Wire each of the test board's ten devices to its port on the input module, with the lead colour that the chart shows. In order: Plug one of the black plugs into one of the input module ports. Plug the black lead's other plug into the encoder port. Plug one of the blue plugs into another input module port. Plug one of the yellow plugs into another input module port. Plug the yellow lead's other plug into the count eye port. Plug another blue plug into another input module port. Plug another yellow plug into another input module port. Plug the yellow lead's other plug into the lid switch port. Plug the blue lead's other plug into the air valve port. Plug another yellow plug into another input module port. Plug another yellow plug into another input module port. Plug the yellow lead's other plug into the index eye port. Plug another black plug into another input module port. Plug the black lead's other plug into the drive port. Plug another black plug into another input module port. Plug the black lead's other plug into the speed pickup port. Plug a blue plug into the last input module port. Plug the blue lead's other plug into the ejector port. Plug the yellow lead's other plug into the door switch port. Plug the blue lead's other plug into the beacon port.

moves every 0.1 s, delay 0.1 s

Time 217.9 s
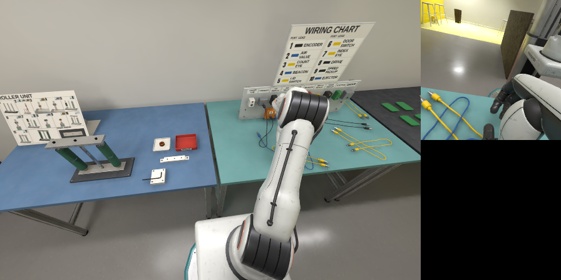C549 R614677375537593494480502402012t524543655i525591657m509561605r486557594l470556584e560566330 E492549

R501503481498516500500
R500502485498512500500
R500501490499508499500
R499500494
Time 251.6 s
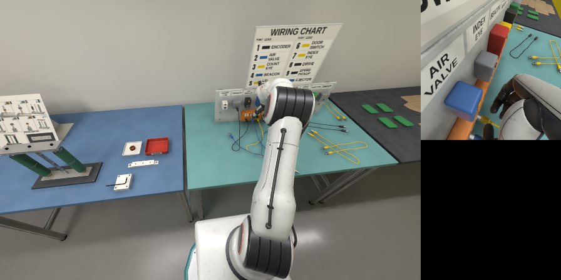C548 R585666446470591530595529506012t525543655i525591657m509562605r486557593l470556584e550554329 E492549

R507489462502513494500
R508493464502515494500
R509496466501516494500
R509495467500516494500
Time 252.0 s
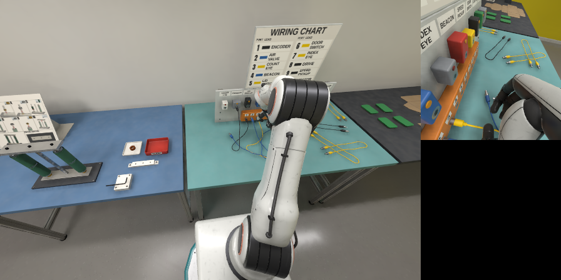C548 R589663433483591538597522489012t525543655i525591657m509562605r486557593l470556584e548546321 E492549

R510496469500515494500
R510497471500516495500
R508500475499517496500
R506502479498517498500
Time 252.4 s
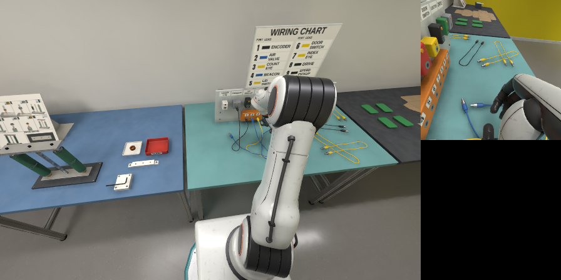C548 R594661419502591541592515463012t525543655i525591657m509562605r486557593l470556584e545542316 E492549

R506504480498517499500
R506505480498516499500
R505505480498516499500
R504504481498517499500
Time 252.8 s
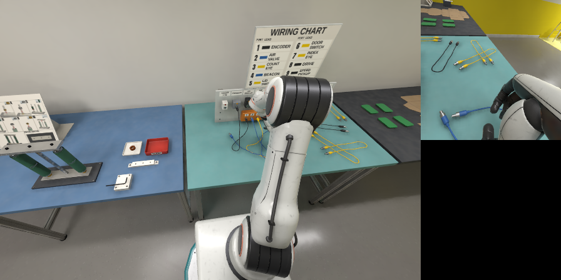C548 R597663410513592537580513441012t525543655i525591657m509562605r486557593l470556584e545543318 E492549

R504504480498517500500
R505505479497517500500
R506504479497517499500
R506504480498516499500
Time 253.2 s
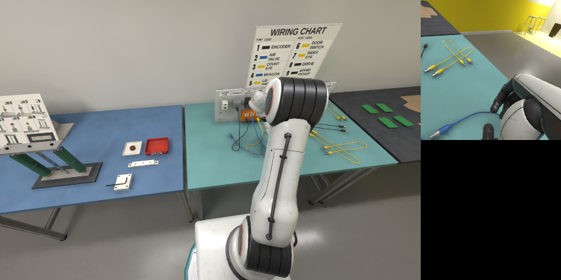C548 R600665401522593530562510423012t525543655i525591657m509562605r486557593l470556584e545545321 E492549

R506503480499517499500
R506502480498517500500
R505502481498516500500
R506503481498516499500
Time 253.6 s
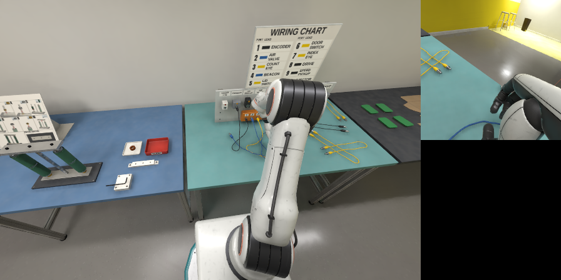C548 R603666392529593521541508409012t525543655i525591657m509562605r486557593l470556584e548547323 E492549

R506504480498517499500
R506504480498517500500
R506504480498516500500
R505503481499516499500
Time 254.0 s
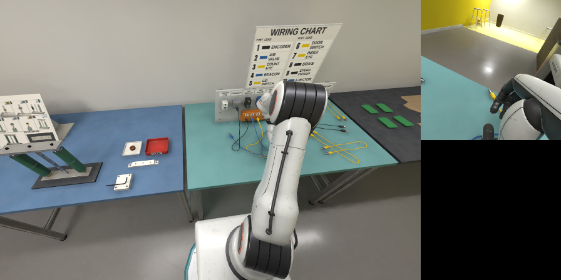C548 R605668384534593512520505402012t525543655i525591657m509562605r486557593l470556584e550550325 E492549

R505502481499516499500
R506503480498516500500
R506504480498517500500
R506504481498517499500
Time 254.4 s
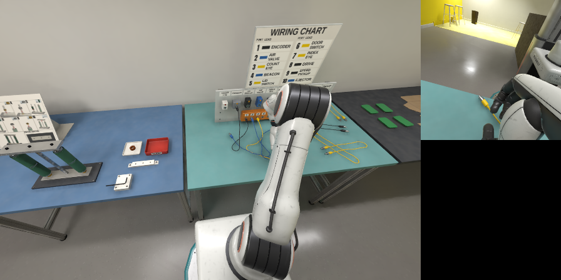C548 R608670374536593500491503400012t525543655i525591657m509562605r486557593l470556584e556553327 E492549

R506504481498516499500
R507503481499515500500
R506501485499513500500
R503501490499509500500
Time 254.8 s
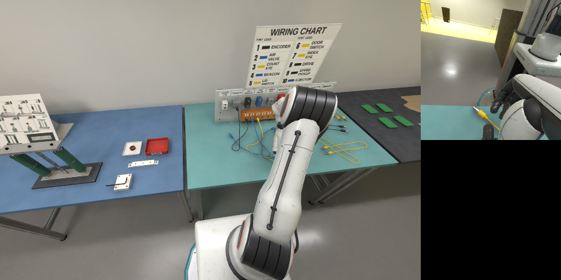C548 R611671366536593489469501405012t525543655i525591657m509562605r486557593l470556584e561555327 E492549

R501501495
hold
hold
R500501497500503499500
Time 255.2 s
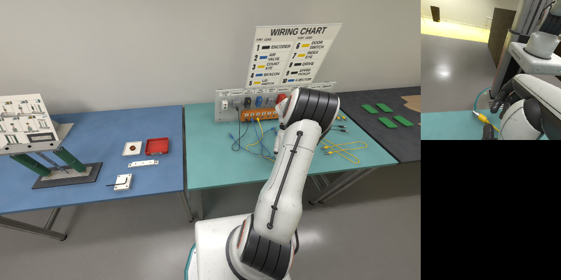C548 R611672365535593488466501406012t525543655i525591657m509562605r486557593l470556584e561556327 E492549

R502503495500507499500
R504506492500510500500
R505509490500512500500
R505510490500513500500
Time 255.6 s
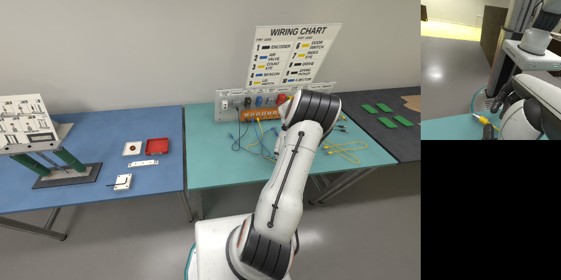C548 R612675362534592482452501412012t525543655i525591657m509562605r486557593l470556584e565558328 E492549

R505510491500512500500
R504512494501508500500
R503513496501504500500
R501510498
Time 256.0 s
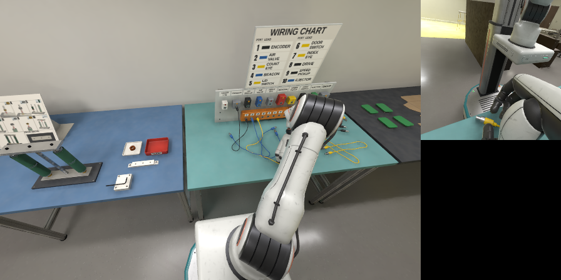C548 R614679359532592478442501419012t525543655i525591657m509562605r486557593l470556584e569561329 E492549

R500506499
R499502499500500500500
hold
hold
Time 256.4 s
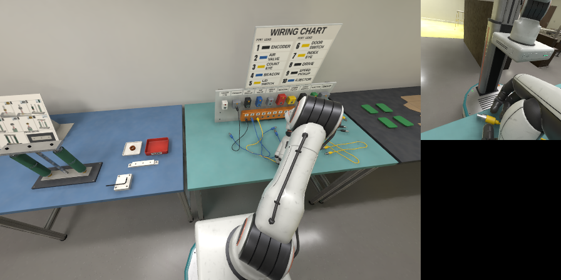C548 R614682359531592477441500419012t525543655i525591657m509562605r486557593l470556584e570563330 E492549

hold
R499499500
R499500500
R499501500
R499501499
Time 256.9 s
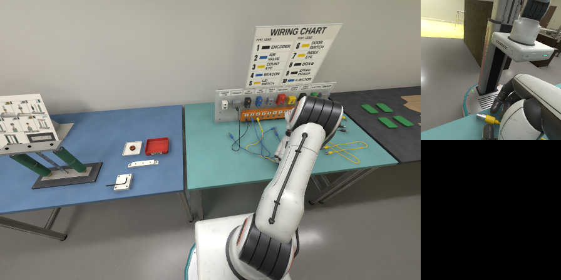C548 R614683359531592478441500419012t525543655i525591657m509562605r486557593l470556584e570563330 E492549

R499501499
R500501499
R500502499
R500502499
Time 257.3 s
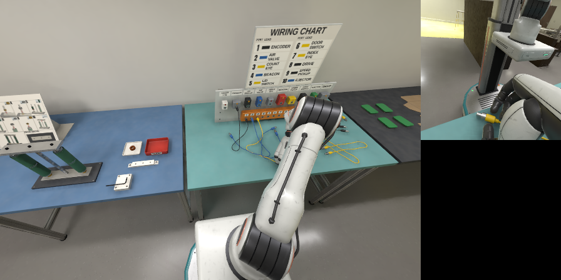C548 R614683359531592478441501419012t525543655i525591656m509562605r486557593l470556584e570564331 E492549

R500499499
Rt499500500
hold
R499499499
Ri500499500
hold
Rt500502500i500497500
Rt500504500i500495500
R499500499t500504500i500495500
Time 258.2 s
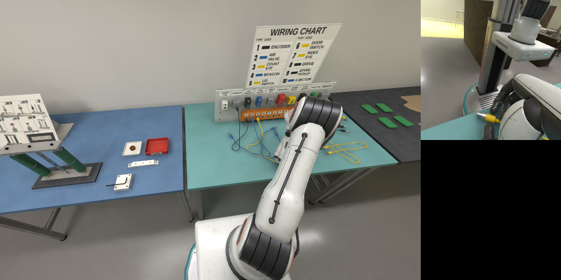C548 R614683359531592478441500419009t524545655i525589657m509562605r486557593l470556584e570564331 E492549

Rt500503500i501495500
R500500499t500502500i501495500
Rt500502500i501495500
Rt500503500i500495500
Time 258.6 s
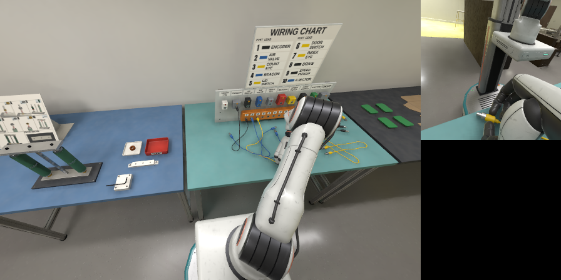C548 R614683359531592478441500419003t525548654i526583657m509562605r486557593l470556584e570564331 E492549

Rt500503500i500495500
Rt500500499i500499499
R499501499t501503498i501496497m500500497r500501498l501500498
Rt501507496i502493495m500500495r500500496l501500496
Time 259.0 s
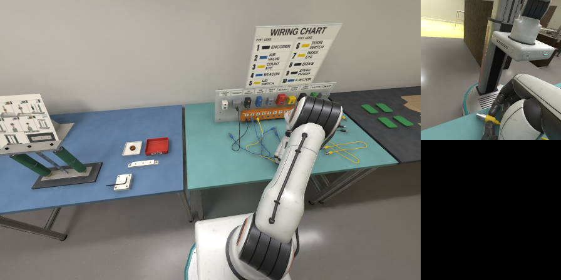C548 R614684359531592478441500419001t525549654i526581656m509562605r486557593l470556584e570564331 E492549

R499499499t500505498i501495497r500500496
R500499499t500504499i500496499m500500495r500500496l501501496
Rt500502500i500498500m500500496r500500496l501501496
R500500499i500498499m500500496r500501496
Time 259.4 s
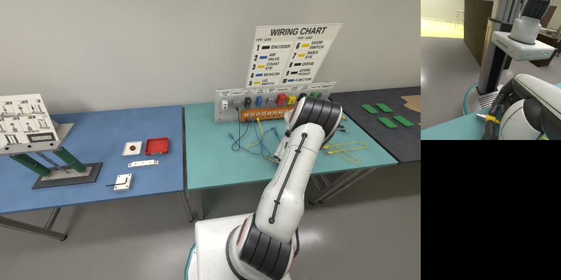C548 R614684359531592478441500419000t525550654i526580656m509562598r486557587l471557579e570564331 E492549

Ri500497498m500500496r500501496l500501497
Rm500500496r500501496l500501497
Rt500504499i500496498m500500496r500501496l500501497
Ri501495498m500501496r499501497l500501497
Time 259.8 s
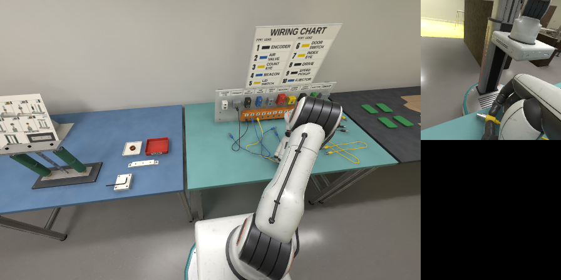C548 R614684359531592478441501419000t525550654i526580656m509562593r486558583l470558575e570564331 E492549

Rt500506498i501494497r499502498
Ri501493497m500502498r499502498l499501498
Rt501507497
Rm500501499r500502499
Rt501509497i502491496
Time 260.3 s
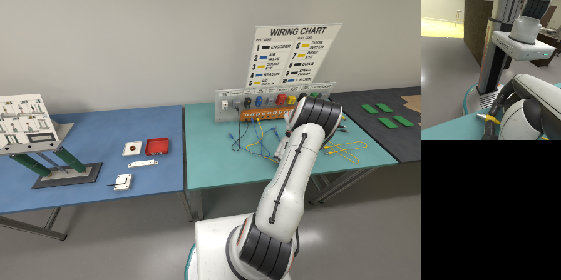C548 R614684359531592478441501419001t525550653i526580656m509564589r486560580l468559572e570564331 E492549

Rt501508498i502492497
Rt501509497i502491496
hold
hold
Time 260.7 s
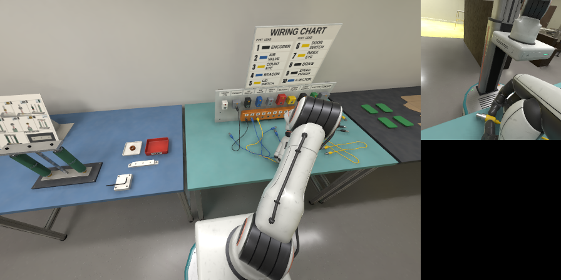C548 R614684359531592478441501419000t525550654i527580656m509564589r486561580l468559572e570564331 E492549

R499496499
R499493498
R496490499501497500500t500506498i500494497
R492489502500494500500t500503499i500496498
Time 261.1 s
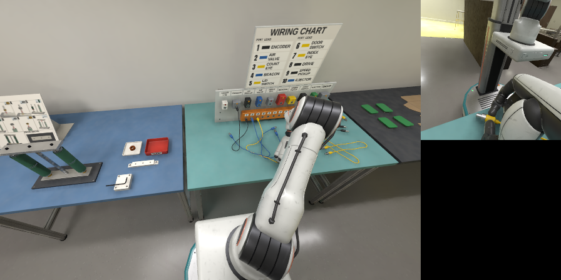C548 R613682359531592478441501419000t525550654i527580656m509564589r486561580l468559572e569562329 E492549

R485488505500489500500
R481489508500485500500
R480488509500483500500
R481488509500483500500t501505498i501495498
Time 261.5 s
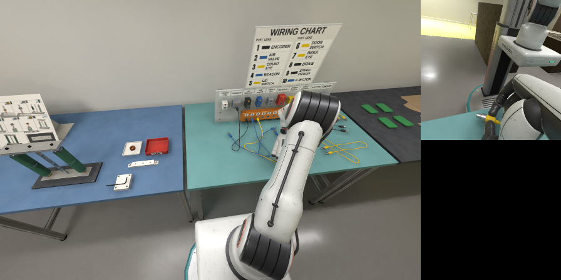C548 R607677363535593485458501409001t524550654i526580656m509564589r486561580l468559572e561556328 E492549

R481489508500483500500t501506498i501494497
R480489508499483500500t501507497i501493496
R480488508499483500500t501508497i501492496
R480488508500484500500t502509496i502491495
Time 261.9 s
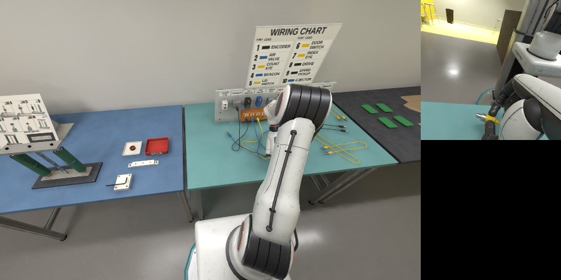C548 R599672367537593494483500401001t524550654i526580656m509564589r486561580l468559572e552551326 E492549

R481488509500484500500
R481487510500483500500
R480487509500483500500t501509497
R480488508500483500500
